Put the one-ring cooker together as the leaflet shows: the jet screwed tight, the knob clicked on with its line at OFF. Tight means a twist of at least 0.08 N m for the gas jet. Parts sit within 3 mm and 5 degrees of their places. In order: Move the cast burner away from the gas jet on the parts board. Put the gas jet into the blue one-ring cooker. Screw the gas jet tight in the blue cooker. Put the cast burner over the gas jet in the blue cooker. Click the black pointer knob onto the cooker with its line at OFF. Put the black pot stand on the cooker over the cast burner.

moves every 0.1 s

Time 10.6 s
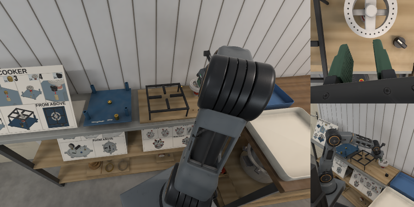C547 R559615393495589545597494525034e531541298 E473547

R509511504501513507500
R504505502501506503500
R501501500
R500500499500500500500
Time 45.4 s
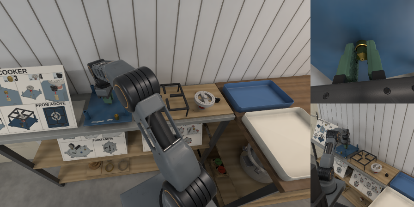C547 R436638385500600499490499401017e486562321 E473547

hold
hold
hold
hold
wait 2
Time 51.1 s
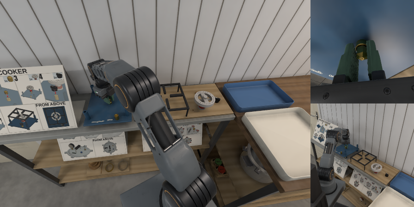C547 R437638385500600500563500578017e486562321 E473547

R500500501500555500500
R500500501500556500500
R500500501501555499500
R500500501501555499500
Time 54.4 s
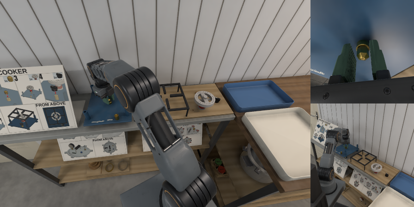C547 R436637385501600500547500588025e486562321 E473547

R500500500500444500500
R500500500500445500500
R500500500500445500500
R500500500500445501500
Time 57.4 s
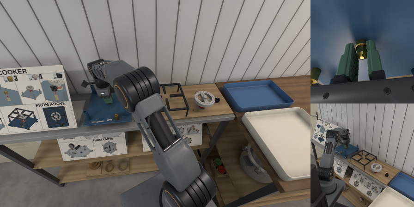C547 R437638385501600500504500600017e486562321 E473547

R498500500501556501500
R498500501500555500500
R498500501500557500500
R498499501501556500500
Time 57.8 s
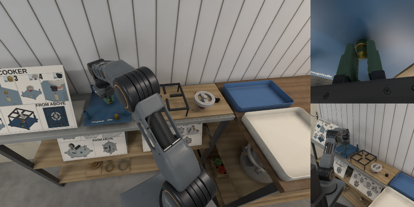C547 R437638384501600499577500564017e486562321 E473547

R498499501501556500500
R498499501501556500500
R499499501501556500500
R499499501501555500500
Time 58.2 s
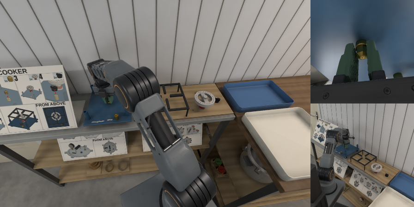C547 R436638384501600499599499485017e486562321 E473547

R499499501501556500500
R499499501501557500500
R499499501501556500500
R499499501501556500500
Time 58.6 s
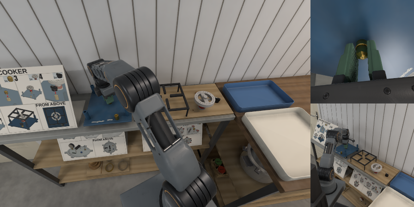C547 R436638384501600500556499417018e486562321 E473547

R499500501501557500500
R499500501501557500500
R500500501500555500500
R500500500500550500500
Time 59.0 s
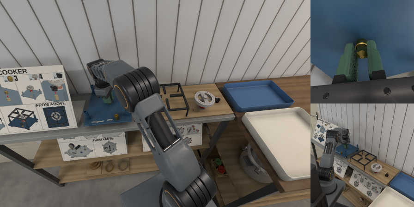C547 R436638385501600500475500403018e486562321 E473547

R500500500500541500515
R500500500500525500507
hold
hold
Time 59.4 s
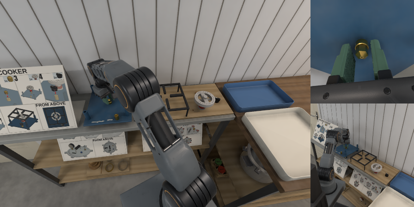C547 R436638385500600499440500420033e486562321 E473547

hold
hold
hold
hold
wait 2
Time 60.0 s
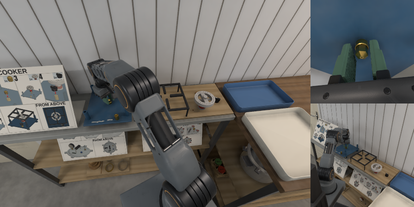C547 R436638385500600499440500420025e486562321 E473547

R500492500500500500509
R503484500500499500500
R514477498500493499500
R528475497499486498500
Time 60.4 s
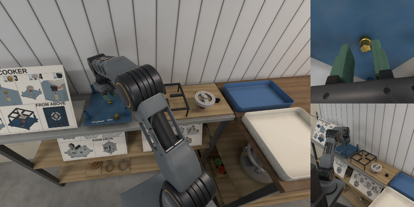C547 R440630384501600499446500416034e488560320 E473547

R541481496498479497500
R551491495498474495500
R554496495498472495500
R554496495499472495500
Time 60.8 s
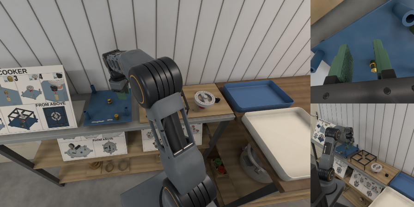C547 R462626382508600499482500402034e498551314 E473547

R555497495499471495500
R555497495500471495500
R554497496501472495500
R553496496501472494500
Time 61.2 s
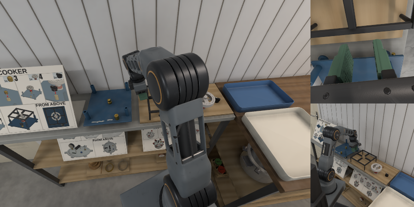C547 R486625380514599505525501403034e508544306 E473547

R553496496501472494500
R553497496502472495500
R554497496503472496500
R553496497503472496500
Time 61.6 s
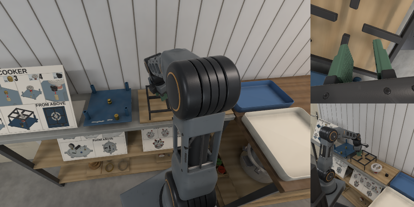C547 R509623378517597515563501423034e516540297 E473547

R553496497503472496500
R551497497504473496500
R542497497504478497500
R530497498503483498500
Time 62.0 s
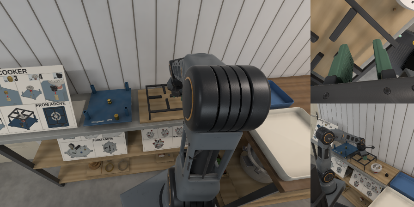C547 R529622377514596526587501451034e521538288 E473547

R526498499502486498500
R526498499502487498500
R526498498502486499500
R526499498502486499500
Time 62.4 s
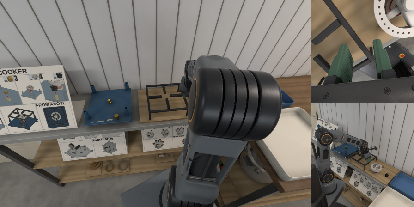C547 R541621376509595531596501470034e523537285 E473547

R526499499503486499500
R525498498503486499500
R524497498502487499500
R524498498502487499500
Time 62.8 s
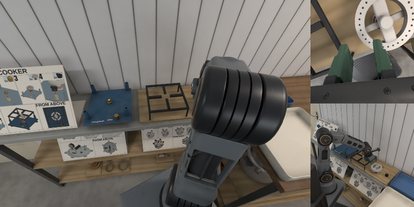C547 R552620375503593536600500491034e525537285 E473547

R524499498502487499500
R523499498502487500500
R521499499502488500500
R517499499502491500500
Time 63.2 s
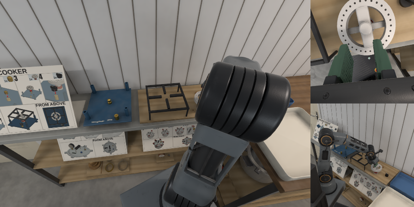C547 R561620375496592539600500509034e527538287 E473547

R509499499501495500500
hold
hold
hold
R499503505
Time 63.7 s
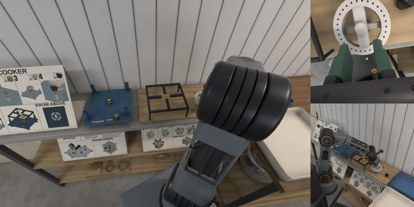C547 R563619374495592539599500512034e528538288 E473547

R499506512499500499500
R498512519
R497516522
R498518516
